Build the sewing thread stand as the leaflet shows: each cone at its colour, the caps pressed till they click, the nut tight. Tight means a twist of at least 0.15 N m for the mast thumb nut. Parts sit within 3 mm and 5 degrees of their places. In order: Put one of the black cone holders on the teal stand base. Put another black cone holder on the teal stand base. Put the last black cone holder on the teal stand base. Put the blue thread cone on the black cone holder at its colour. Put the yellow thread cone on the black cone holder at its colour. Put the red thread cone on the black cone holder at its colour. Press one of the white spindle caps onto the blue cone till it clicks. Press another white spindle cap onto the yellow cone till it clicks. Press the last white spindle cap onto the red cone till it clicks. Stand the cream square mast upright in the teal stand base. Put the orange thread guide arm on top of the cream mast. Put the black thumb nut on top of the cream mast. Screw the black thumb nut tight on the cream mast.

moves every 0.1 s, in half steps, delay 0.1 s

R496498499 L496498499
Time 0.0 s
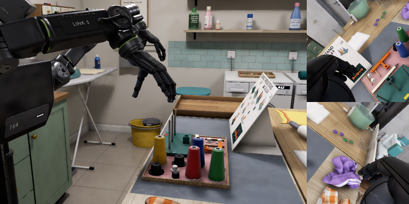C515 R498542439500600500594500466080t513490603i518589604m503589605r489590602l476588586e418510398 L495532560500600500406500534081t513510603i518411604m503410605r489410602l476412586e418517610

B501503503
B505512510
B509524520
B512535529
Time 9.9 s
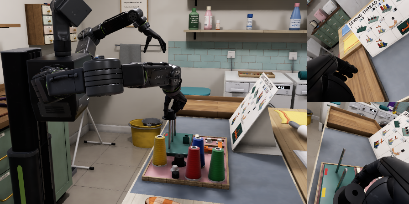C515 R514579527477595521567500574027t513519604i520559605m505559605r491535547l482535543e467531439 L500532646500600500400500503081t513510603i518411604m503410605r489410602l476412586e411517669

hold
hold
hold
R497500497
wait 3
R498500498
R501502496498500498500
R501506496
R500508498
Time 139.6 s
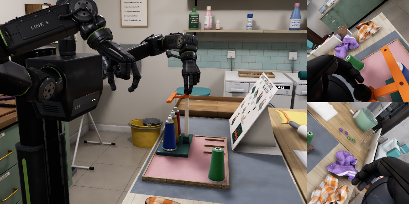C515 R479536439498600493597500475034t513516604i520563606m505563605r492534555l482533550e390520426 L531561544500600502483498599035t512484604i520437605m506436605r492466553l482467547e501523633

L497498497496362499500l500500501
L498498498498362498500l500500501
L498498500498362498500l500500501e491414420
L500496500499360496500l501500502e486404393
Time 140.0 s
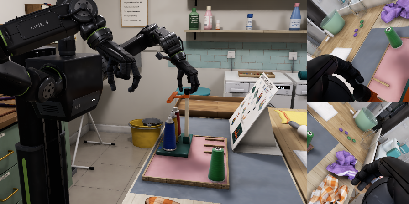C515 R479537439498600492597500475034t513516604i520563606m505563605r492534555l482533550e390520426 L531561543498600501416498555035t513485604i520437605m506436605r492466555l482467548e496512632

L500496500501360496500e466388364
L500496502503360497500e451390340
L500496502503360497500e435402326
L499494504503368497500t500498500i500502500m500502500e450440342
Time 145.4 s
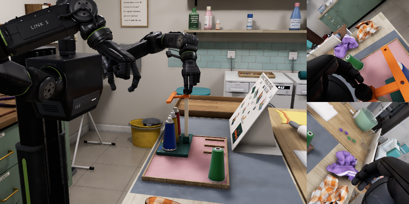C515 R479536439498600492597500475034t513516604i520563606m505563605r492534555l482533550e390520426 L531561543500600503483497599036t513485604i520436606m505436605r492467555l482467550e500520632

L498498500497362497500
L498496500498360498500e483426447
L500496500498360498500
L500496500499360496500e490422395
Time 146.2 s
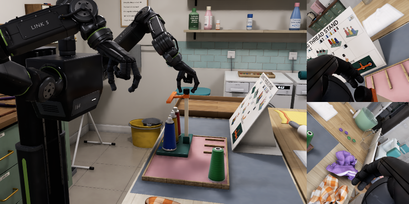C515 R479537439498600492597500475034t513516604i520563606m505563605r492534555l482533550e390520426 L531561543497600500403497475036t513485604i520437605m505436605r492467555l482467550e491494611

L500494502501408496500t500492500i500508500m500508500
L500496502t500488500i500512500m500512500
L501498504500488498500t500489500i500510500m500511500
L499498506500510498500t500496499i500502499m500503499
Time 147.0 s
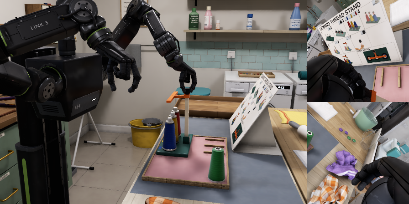C515 R479537439498600493597500475034t513516604i520563606m505563605r492534555l482533550e390520426 L532561543499600500409499460016t514474604i520447604m505445605r492466553l482467548e484485596

L497496503498638500500r500500498l500500498e564612667
L501498506498638500500t499482494r500500498l500500498
L501498504498638500500m500510496r500500498l500500498
L499498504498638500500
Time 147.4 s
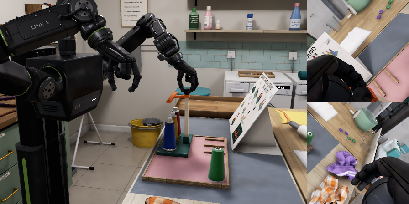C515 R479537439498600493597500475034t513516604i520563606m505563605r492534555l482533550e390520426 L531561543499600502408498540015t514475604i520448605m505446605r492467550l482467546e493500622

L500496502496638499500m500509496r500499498l500499498
L501498504496638499500
L502498502496638501500
L502498502496638501500e546562469
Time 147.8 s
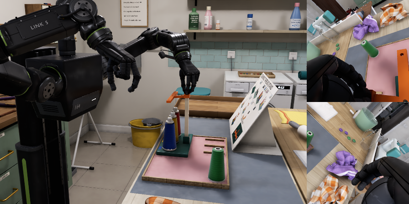C515 R479537439498600493597500475034t513516604i520563606m505563605r492534555l482533550e390520426 L531561543500600503467498594015t514475604i520448605m505446605r492466548l482466544e497515634

L498496500495638503500t498481493i499507497r500499499l500499499e548540441
L498496500495632503500t498486495i499505498m500507497
L496496499498592502500t500495499i500502500m500503500l501500500
L496496499498538502500t501501500i500499500m499500500r500501501l500501501
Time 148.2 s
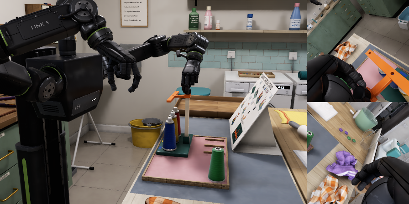C515 R479537439498600492597500475034t513516604i520563606m505563605r492534555l482533550e390520426 L532561543501600501544499590016t513475604i520448605m505446605r492465547l482465543e504524627

L496498501500466500500t501501500i500499500m500499500e488488520
L495498503500412500500t500501500i500498500m500498500
L497496505500378500500t500502500i500498500m500498500
L497496503498366500500t500506500i500493500m500495500r500500501l500500501e450448551
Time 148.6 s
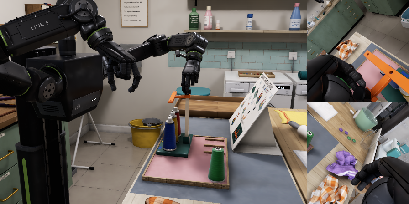C515 R479537439498600493597500475034t513516604i520563606m505563605r492534555l482533550e390520426 L532561543501600502524498597020t514478604i520446605m505443605r492466548l482466544e504523627

L498498502498362500500t499507500i500491500m500491499r500500503
L496498499496362499500m500494500r500501503l501501504
L496498499496362499500t499503500r500501503e470428477
L498496500497360497500l500500503
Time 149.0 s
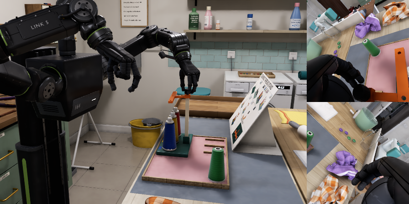C515 R479537439498600493597500475034t513516604i520563606m505563605r492534555l482533550e390520426 L531561543499600502445498584035t514484604i520437605m505436605r492467551l482467547e496513634

L500496500498360498500r500500502l500500502
L500496500501360496500t499500500e487416391
L500498500501360496500l500500501e481416369
L500498500503360497500r500500501l500500501e464412347
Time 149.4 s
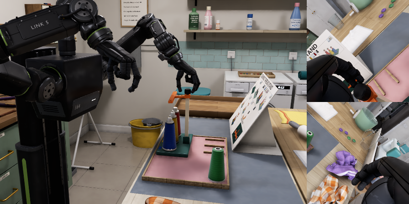C515 R479537439498600492597500475034t513516604i520563606m505563605r492534555l482533550e390520426 L531561543498600500401498516036t513485604i520437605m505436605r492467554l482467549e493501623

L498498502503360497500e452422334
L498496502503366497500r499499502e458448346
L498494502503406497500
L498496502500450498500
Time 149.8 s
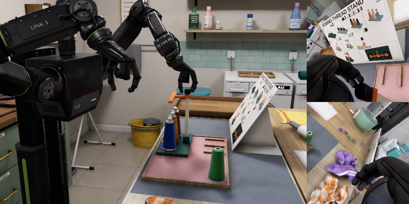C515 R479537439498600493597500475034t513516604i520563606m505563605r492534555l482533550e390520426 L531561543499600500420499440036t513485604i520437605m505436605r492467555l482467550e487487597

hold
hold
hold
L502500502502502500500t500497500i500502500m500503500
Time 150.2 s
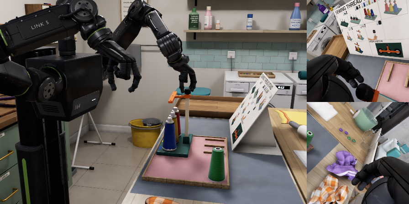C515 R479537439498600492597500475034t513516604i520563606m505563605r492534555l482533550e390520426 L531560543499600499429499430036t513485604i520437605m505436605r491466556l482467550e485487591

L506500501502504500500t500492500i500508500m500509500
L505500503500506500500t500488500i500511500m500512500
L503498505498514500500t500491500i500509500
L501498504498550500500t500495499i499502500m500503499r500500499
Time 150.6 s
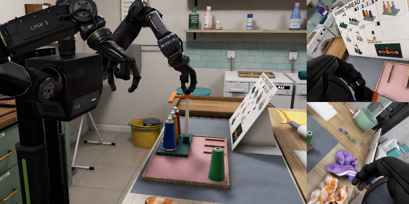C515 R479537439498600493597500475034t513516604i520563606m505563605r492534555l482533550e390520426 L532561543499600500427499432019t513477605i520445605m505445606r491466556l482467550e486487591

L499498504500592500500t501488496i499504498m500504497r500500497l500500498e501500580
L497500503500622500500t502480493i498508497m500508496l501500498e515522620
L495498503500634500500e538564647
L497498503498638500500t501481493i499511497m500510496r500500498l501499498e554602659
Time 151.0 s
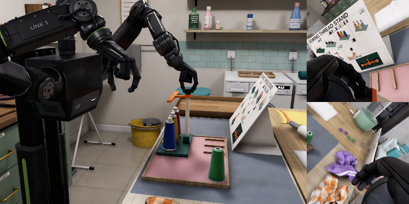C515 R479537439498600493597500475034t513516604i520563606m505563605r492534555l482533550e390520426 L532561543499600501402499479016t513475604i520445605m505446605r491466553l482467548e486487602

L501496504498638500500i499511497r500500498
L501496504496638499500r500500498l500500498
L499496504496638499500r500500498l500500498
L497496503496638499500
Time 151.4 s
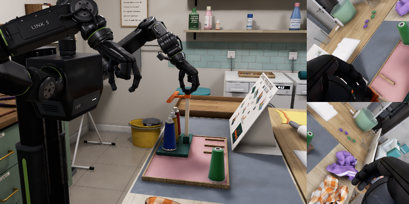C515 R479537439498600493597500475034t513516604i520563606m505563605r492534555l482533550e390520426 L532561543499600502425498566016t513475604i520446605m506446605r491466551l482467546e495508630

L499496504496638499500i498510497r500499498l500500498
L502496502496638499500
L502496502496638501500e544558467
L500498500498638502500t500481493r500499498l500499499
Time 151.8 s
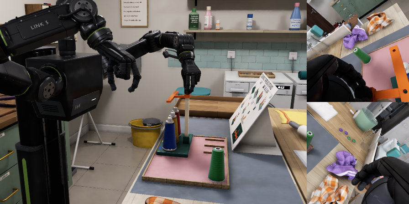C515 R479537439498600493597500475034t513516604i520563606m505563605r492534555l482533550e390520426 L532561543501600502486498599016t513475604i520446605m506446605r492465549l482466544e499519634

L498496500498632502500t500486496i499508498m499507498e545526424
L497496497497592503500t500495498i500503499m500502499r500501500l501500500
L496496499497538503500t500501500i500499500m500499500r500501501l500501501
L496498501500468502500t500501500i500499500
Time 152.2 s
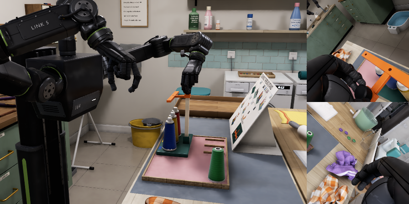C515 R479537439498600493597500475034t513516604i520563606m505563605r492534555l482533550e390520426 L532561543501600500551499586018t513476604i520445605m505446605r492466548l482466543e506524624

L497498503500412500500t500501500i500498500m500498500e468478554
L497498503500378498500t500502500i500498500m500498500
L495496503498364500500t500506500i500494500m500494500r500500501l501500501
L496496501498362500500t500507500i500493500m500493500r500500502l501501502e449430528
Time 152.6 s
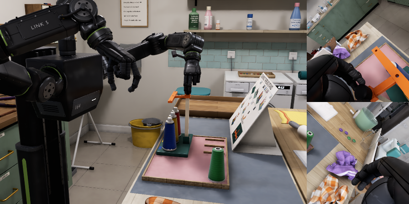C515 R479536439498600493597500475034t513516604i520563606m505563605r492534555l482533550e390520426 L532561543501600502504498600023t513478604i520442605m505443605r492466549l481467544e502522630

L496496499498362500500i500495500r500499504l501500504e458424503
L498498500498362498500r500500503
L498496500498362498500r500500503
L498496500499360496500l500500501
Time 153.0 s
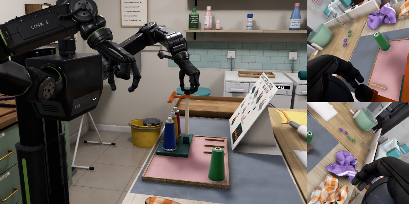C515 R479537439498600493597500475034t513516604i520563606m505563605r492534555l482533550e390520426 L532561543498600502429498571035t513484604i520436605m505437605r492466553l482467548e495510632

L500496500499360496500r500500502l500500502e488422395
L500498500501360496500e484424374
L500498500501360496500e469420350
L500498502503360497500r500501501e454426335
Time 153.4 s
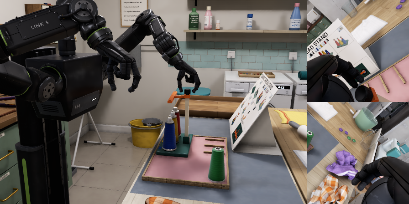C515 R479537439498600492597500475034t513516604i520563606m505563605r492534555l482533550e390520426 L532561543498600500400498496035t513485604i520436605m505437605r492466555l482467550e492496617

L500496502503368497500t499497500i500503500m500503500e454448343
L498494502503408497500t499492500i500508500m500508500
L498496502t500488500i500512500m500512500
L499498504502488498500t500493500i500507500m500506500
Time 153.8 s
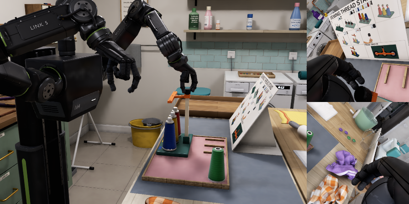C515 R479537438498600493597500475034t513516604i520563606m505563605r492534555l482533550e390520426 L532560542500600500426500432021t512478605i520444605m506444606r492467556l482467550e485486591

L499500506500510500500t501495499i499502499m500502499r500500499l500500499
L499500504500550500500t501487496i499503498m499505497r500500498l500500498
L498500502500592500500t501486495i499504498m499506497r500500497e503500580
L498500502500622500500t500488496i499505498m500507497l501500498e524528626
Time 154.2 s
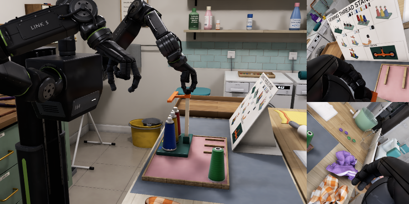C515 R479537439498600493597500475034t513516604i520563606m505563605r492534555l482533550e390520426 L532560543499600500417500444017t513475604i520445605m505444605r492467554l482467549e485486593

L497498503500634500500t500488496i499507498m500508497r500500498l501500498e547568653
L499498504498638500500t500486495i499508498m500509496r500500498e553602661
L501498506498638500500t500484494i499508498r500500498l500500498
L501498504498638500500m500509496r500500498l500500498
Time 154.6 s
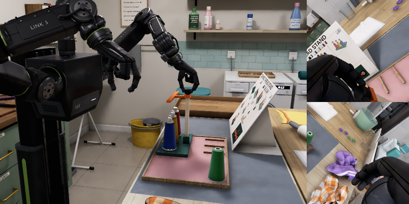C515 R479537439498600493597500475034t513516604i520563606m505563605r492534555l482533550e390520426 L532561543499600501405498530016t514474604i520446605m505445605r492467551l483467546e493500622

L499498504498638500500t500483494i499509497m500510496r500500498
L500498502496638499500r500500498l500500498
L501498504496638499500
L502496502496638499500e539574498
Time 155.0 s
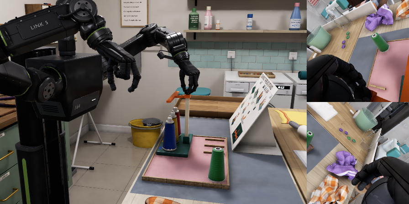C515 R479537439498600493597500475034t513516604i520563606m505563605r492534555l482533550e390520426 L532561543499600503448498585016t514475604i521447604m505445605r492467549l482467544e495511632

L502496502496638501500t499483494i498508498r500499499l500499499
L500496500495638503500e547542443
L498496500495632503500t499487496i499506499m500508498
L496496499496592501500t500495499i500502499m500503499
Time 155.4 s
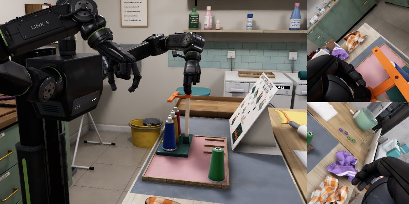C515 R479537439498600492597500475034t513516604i520563606m505563605r492534555l482533550e390520426 L533561544501600502526498596016t513475604i520447605m505445605r492466548l482466543e503523629

L496498499498538502500t501500500i500500499m500500499r500501501l500501500
L496498501500468502500t500501500i500499500m500499500e488488518
L497498503500412500500t500501500i500498500m500498500
L497498503500378500500t500502500i500498500m500498500
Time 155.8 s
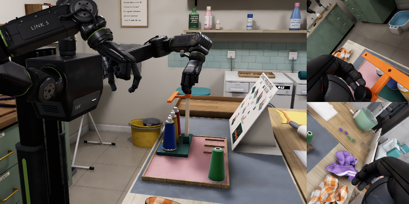C515 R479537439498600493597500475034t513516604i520563606m505563605r492534555l482533550e390520426 L532561543500600501541499591020t513477604i521445605m505443605r492467549l482467543e506524624

L497498503498366500500t500506500i500494500m500494500r500500501l500500501e448444552
L496496499498362500500t500507500i500493500m500494500r500500503l500500504
L496496499498362500500l500500503e456422503
L496498499498362498500t499503500i499497500r499499504e472432478
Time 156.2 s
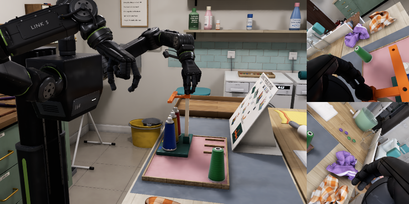C515 R479536439498600492597500475034t513516604i520563606m505563605r492534555l482533550e390520426 L532561543499600502463498593032t513483604i521438605m505437605r492467551l482467546e497516633

L498498500498360498500l500500501e489442455
L498496500499360496500r500499503l501500503
L500496500499360496500r500500502e493428398
L500496500501360496500l501501502e481416371
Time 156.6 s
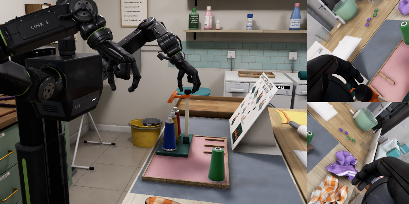C515 R479537439498600492597500475034t513516604i520563606m505563605r492534555l482533550e390520426 L532561543498600501407498536035t513484604i520437605m505436605r492466554l482467548e494505627

L500498500501360496500l500500501e464408347
L498498502503360497500l500500501e443412328
L498496502503368497500e447438337
L498494502503406497500
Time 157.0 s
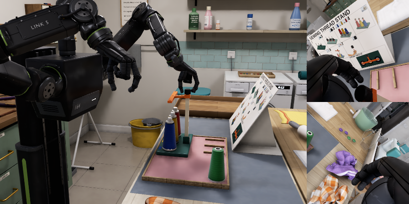C515 R479537439498600492597500475034t513516604i520563606m505563605r492534555l482533550e390520426 L532561543498600499410498456035t512484604i520437605m505436605r492466555l482467550e489490604

hold
L499498504500482498500
hold
hold
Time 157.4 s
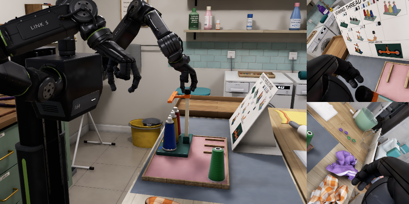C515 R479537439498600493597500475034t513516604i520563606m505563605r492534555l482533550e390520426 L532560543499600500428499430035t512484604i520437605m505436605r492466555l482467550e485486590

hold
L498500502500502500500t500498500i500502500m500502500
L499500504500504500500t500492500i500507500m500508500
L499500504500506500500t500489500i500511500m500512500
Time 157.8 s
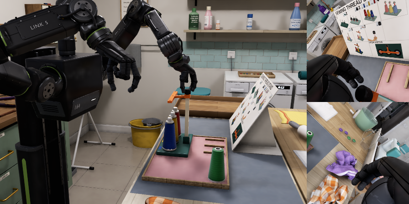C515 R479537439498600493597500475034t513516604i520563606m505563605r492534555l482533550e390520426 L532560543500600500428500430033t513483604i520438605m505438605r492466555l482467550e485486590

L499500504500514500500t500489500i500511500m500511500
L499500504500550500500t500498500i499500500m500501500
L499500504500592500500t501491497i499501499m500502498r500500499l500500499
L497500503500622502500t501483494i499505498m500505496r500500497l500500498e523530628
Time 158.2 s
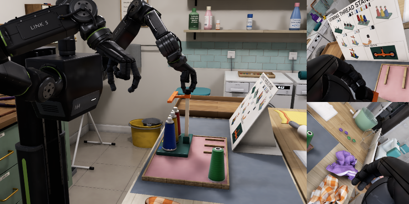C515 R479537439498600493597500475034t513516604i520563606m505563605r492534555l482533550e390520426 L532560543500600500417500444020t513477605i520444605m505445606r492466555l482467550e485486592

L497500503500636502500t501482493i499508497m500508496e548574656
L497498503498638500500t501482494i499511497m500510496l501500498e561612663
L501498504498638500500t500483494r500500498l501499498
L501498506496636499500r500500498
